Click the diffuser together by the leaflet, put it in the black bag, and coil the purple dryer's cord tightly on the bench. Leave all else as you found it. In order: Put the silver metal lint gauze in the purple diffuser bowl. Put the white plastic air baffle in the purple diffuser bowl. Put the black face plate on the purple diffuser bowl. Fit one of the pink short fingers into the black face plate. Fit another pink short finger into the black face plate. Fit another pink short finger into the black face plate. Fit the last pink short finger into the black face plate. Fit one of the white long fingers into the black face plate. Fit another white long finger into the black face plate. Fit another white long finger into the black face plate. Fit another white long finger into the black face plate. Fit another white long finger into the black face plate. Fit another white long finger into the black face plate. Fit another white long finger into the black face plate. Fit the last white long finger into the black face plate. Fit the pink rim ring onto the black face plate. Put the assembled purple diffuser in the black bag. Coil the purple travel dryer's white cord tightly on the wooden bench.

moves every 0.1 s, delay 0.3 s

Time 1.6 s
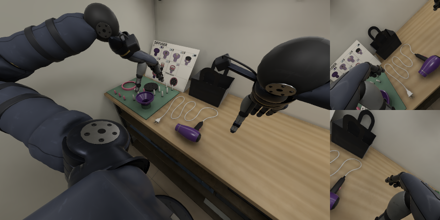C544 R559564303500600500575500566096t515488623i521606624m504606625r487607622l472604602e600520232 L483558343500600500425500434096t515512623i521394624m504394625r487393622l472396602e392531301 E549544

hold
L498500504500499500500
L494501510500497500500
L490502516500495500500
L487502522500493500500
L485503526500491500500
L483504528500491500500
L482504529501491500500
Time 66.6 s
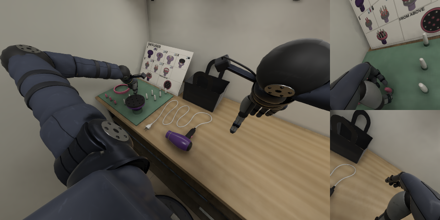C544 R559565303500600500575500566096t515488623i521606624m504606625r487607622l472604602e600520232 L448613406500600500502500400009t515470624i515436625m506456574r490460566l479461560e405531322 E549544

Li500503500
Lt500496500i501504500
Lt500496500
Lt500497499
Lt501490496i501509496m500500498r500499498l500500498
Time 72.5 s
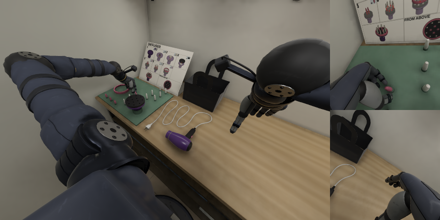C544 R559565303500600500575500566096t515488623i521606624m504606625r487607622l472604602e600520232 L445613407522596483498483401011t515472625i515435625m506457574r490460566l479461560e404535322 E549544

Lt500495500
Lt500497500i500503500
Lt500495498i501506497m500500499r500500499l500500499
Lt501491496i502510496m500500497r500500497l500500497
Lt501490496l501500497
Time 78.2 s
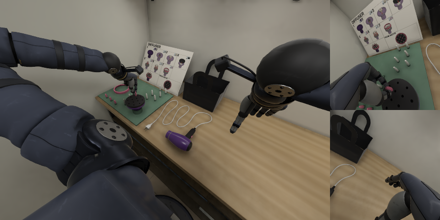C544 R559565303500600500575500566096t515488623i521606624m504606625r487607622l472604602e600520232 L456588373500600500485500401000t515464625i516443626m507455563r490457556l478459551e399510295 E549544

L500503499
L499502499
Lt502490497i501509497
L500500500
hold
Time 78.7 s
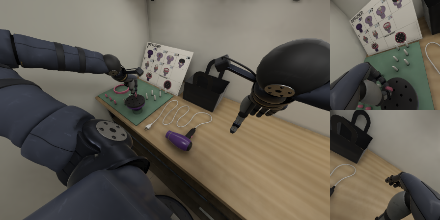C544 R559565303500600500575500566096t515488623i521606624m504606625r487607622l472604602e600520232 L456590372500600500485500401000t515464625i516443626m507455563r490457556l478459551e399511295 E549544

hold
hold
L501501500
hold
L501502500
hold
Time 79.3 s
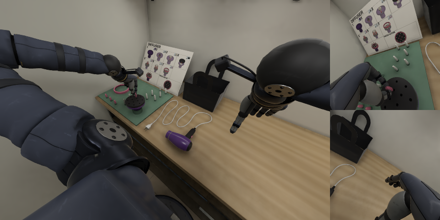C544 R559565303500600500575500566096t515488623i521606624m504606625r487607622l472604602e600520232 L456590372500600500485500401000t515464625i516443626m507455563r490457556l478459551e399511295 E549544

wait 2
L500500500
L500502500
L500504500
L501504500
L501503500
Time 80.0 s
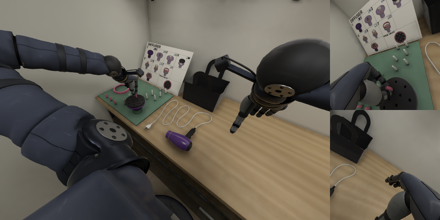C544 R559565303500600500575500566096t515488623i521606624m504606625r487607622l472604602e600520232 L457591372500600500485500401000t515464625i516443626m507455563r490457556l478459551e399511296 E549544

L500504500
L500504500
hold
hold
L500503500
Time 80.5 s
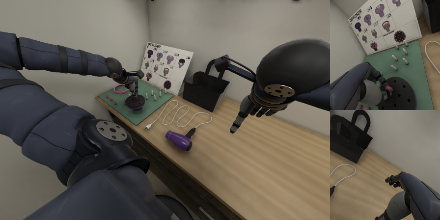C544 R559565303500600500575500566096t515488623i521606624m504606625r487607622l472604602e600520232 L457593373500600500485500401000t515464625i516443626m507455563r490457556l478459551e399512297 E549544

hold
L500501500
hold
L500502500
hold
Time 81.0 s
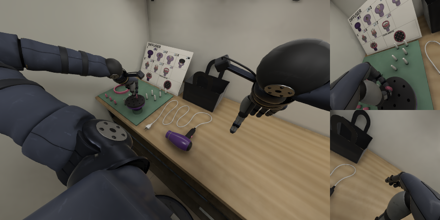C544 R559565303500600500575500566096t515488623i521606624m504606625r487607622l472604602e600520232 L457593373500600500485500401000t515464625i516443626m507455563r490457556l478459551e399512298 E549544

L500503500
hold
hold
L499502499
hold
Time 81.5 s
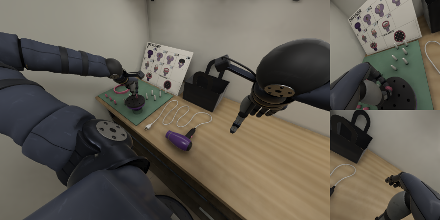C544 R559565303500600500575500566096t515488623i521606624m504606625r487607622l472604602e600520232 L457593373500600500485500401000t515464625i516443626m507455563r490457556l478459551e399512298 E549544

hold
hold
L500503500
L500504500
L499503500
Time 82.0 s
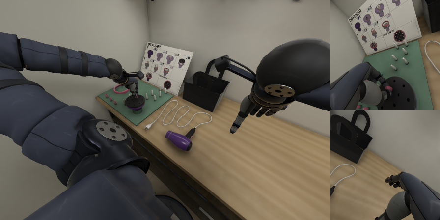C544 R559565303500600500575500566096t515488623i521606624m504606625r487607622l472604602e600520232 L457593372500600500485500401000t516464625i516443626m507455563r490457556l478459551e399512297 E549544

L498501500
L499502501
L500503501
L500503500
L500504500
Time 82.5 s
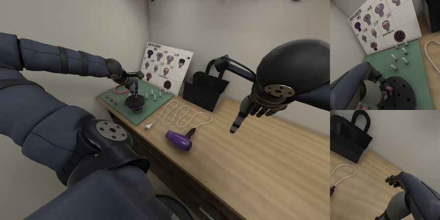C544 R559565303500600500575500566096t515488623i521606624m504606625r487607622l472604602e600520232 L456593372500600500485500401000t516464625i516443626m507455563r490457556l478459551e399512297 E549544

Lt500491497
L499505500
hold
L500504500
hold
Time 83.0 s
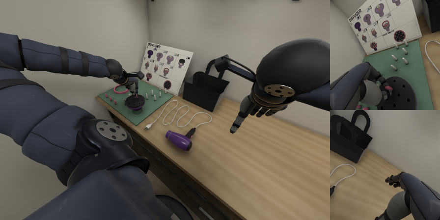C544 R559565303500600500575500566096t515488623i521606624m504606625r487607622l472604602e600520232 L457594373500600501485501401000t515464624i516443626m507455563r490457556l478459551e399512298 E549544

hold
L500504500
hold
L499503500
hold
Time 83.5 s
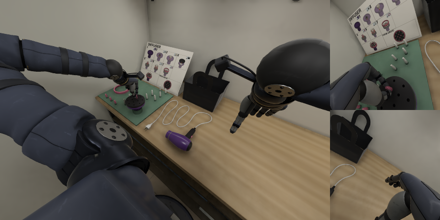C544 R559565303500600500575500566096t515488623i521606624m504606625r487607622l472604602e600520232 L457594373500600500485500401000t515464624i516443626m507455563r490457556l478459551e399512298 E549544

L499503500
L500504500
L500504500
hold
L499505500
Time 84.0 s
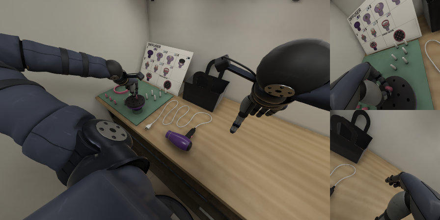C544 R559565303500600500575500566096t515488623i521606624m504606625r487607622l472604602e600520232 L456594373500600501485501401000t515464624i516443626m507455563r490457556l478459551e399513298 E549544

L500500501500500500500
hold
hold
L500501500
hold
hold
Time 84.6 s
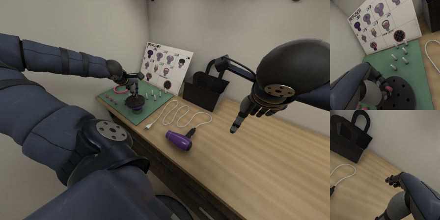C544 R559565303500600500575500566096t515488623i521606624m504606625r487607622l472604602e600520232 L457594373500600501485501401000t515464624i516443626m507455563r490457556l478459551e399513298 E549544

L500500500
L500498500
L500497500
L500497500t501493498i501507498m500500501
Lt501495499i501505499m500500503r500501502l500500502
Lr500501503l500501502
Li501505498m500501503r500501503l500501503
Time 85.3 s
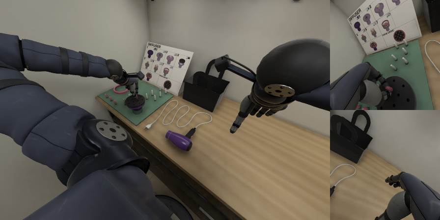C544 R559565303500600500575500566096t515488623i521606624m504606625r487607622l472604602e600520232 L457594373500600500485500401000t515464624i516443626m507455563r490457556l478459551e399512297 E549544

Lm500501502r500501502
L500499500
hold
hold
Lm500500501r500500501
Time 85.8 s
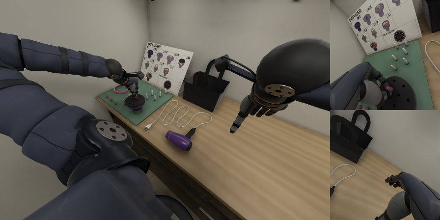C544 R559565303500600500575500566096t515488623i521606624m504606625r487607622l472604602e600520232 L457594373500600500485501401000t515464625i516443626m507456567r490459560l478460554e399512297 E549544

L500500500t500497499i500502499
L500501500t500501500i500499500m500500499r500500499
Lt500502500i500498500m500500499r500500499
Lt500503500i500497500
L500497499t500504500i499496500
L500493499t500504500i499495500m500500502r500500502l500500501
L500487499i499497500m500499503r500501504l501501503
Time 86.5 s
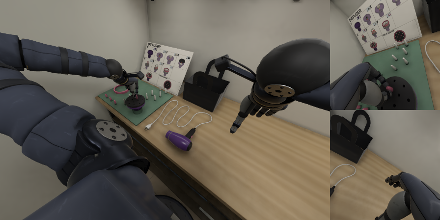C544 R559565303500600500575500566096t515488623i521606624m504606625r487607622l472604602e600520232 L457594373500600501485501401002t515466625i516442626m507456567r490459560l478460554e399512298 E549544

L501484500t500501500m500499504r500501505l501502503
L501489500r500501503l501501503
Lm499500502r500500502l500500502
Lm499500502r500500502
Ll500500501
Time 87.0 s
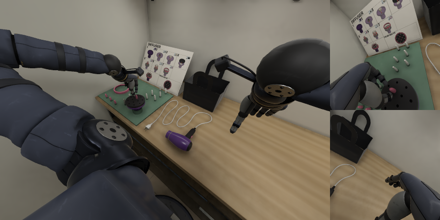C544 R559565303500600500575500566096t515488623i521606624m504606625r487607622l472604602e600520232 L457589373500600501485501401009t515470625i515437626m507456570r490460563l479461557e399510295 E549544

L499499500m500500502
L496495500
L491490502m500501501
L483491504m500501501
L477495506
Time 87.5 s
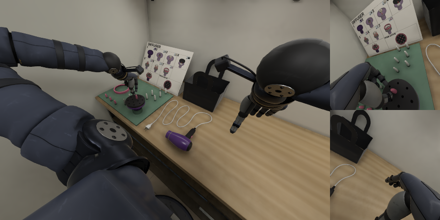C544 R559565303500600500575500566096t515488623i521606624m504606625r487607622l472604602e600520232 L457588373500600501485501401009t515470625i515437626m506456573r490460566l479461559e399510295 E549544

L473499507
L470501508
L468502508
L468502508
L468501509
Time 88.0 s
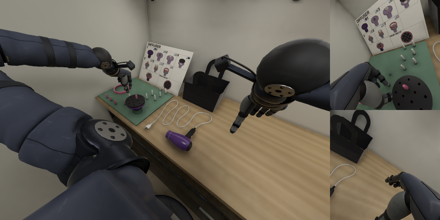C544 R559565303500600500575500566096t515488623i521606624m504606625r487607622l472604602e600520232 L447585375500600501485501401009t515470625i515437626m506457574r490460566l479461559e398510289 E549544

L469501510
L470503510
L472506509
L477510507
L481514505
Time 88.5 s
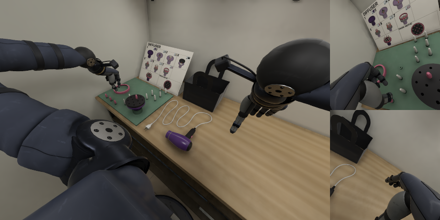C544 R559565303500600500575500566096t515488623i521606624m504606625r487607622l472604602e600520232 L430586380500600501485501401009t515470625i515437626m506457574r490460566l479461559e394514285 E549544

L487520504
L492525503
L495528501499500501500
L496528501
L498528501
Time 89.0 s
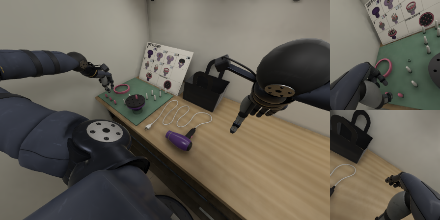C544 R559565303500600500575500566096t515488623i521606624m504606625r487607622l472604602e600520232 L418592384501600500485501401009t515470625i515437626m506457574r490460566l479461559e391521286 E549544

L499526500
L500519499
L500512499
hold
L500501500
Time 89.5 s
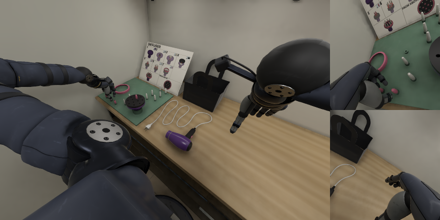C544 R559565303500600500575500566096t515488623i521606624m504606625r487607622l472604602e600520232 L416608384500600499484499401009t515470625i515437626m506457574r490460566l479461559e391524292 E549544

hold
hold
L501502499
L501504499
L502504499
L502504499
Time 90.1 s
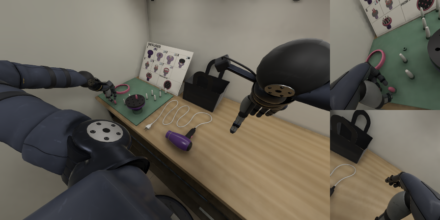C544 R559565303500600500575500566096t515488623i521606624m504606625r487607622l472604602e600520232 L416611384500600500485500401009t515470625i515437626m506457574r490460566l479461559e392524293 E549544

L501504499
hold
L500501500
hold
hold
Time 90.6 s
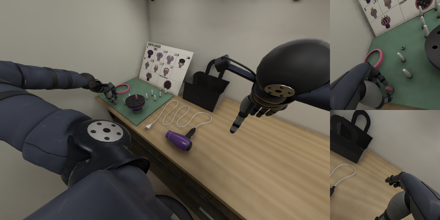C544 R559565303500600500575500566096t515488623i521606624m504606625r487607622l472604602e600520232 L417613384500600500484500401009t515470625i515437626m506457574r490460566l479461559e392524294 E549544

hold
Lt500493500i501505500
hold
Lt500494500i501506500
Lt500494500i500506500
Lt500496498i500504498
Lt501491497i501508497m500500497r500500497l500500498
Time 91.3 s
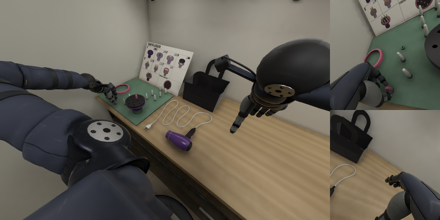C544 R559565303500600500575500566096t515488623i521606624m504606625r487607622l472604602e600520232 L417614384500600500485500401002t515466625i516440626m506457574r490460566l479461559e392525294 E549544

Lt501490496i501508496l501500497
Li501509497m500500497r500500497
Lm500500497r500500497l501499497
Lt500492498i501508498m500500497r500500497
Lt500495499i501505499m500500497r500500497l500500498
